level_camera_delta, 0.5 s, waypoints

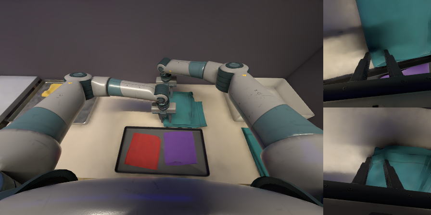R 48 658 554, 11 99 -1, 99 -12 -9, 38. L 30 658 349, 12 99 -1, 99 -12 -9, 40. Base. Camera 676, 0 83 56, 100 0 0

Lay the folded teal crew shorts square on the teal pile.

R507501500500500495489 L507502499500500496487 B500500500
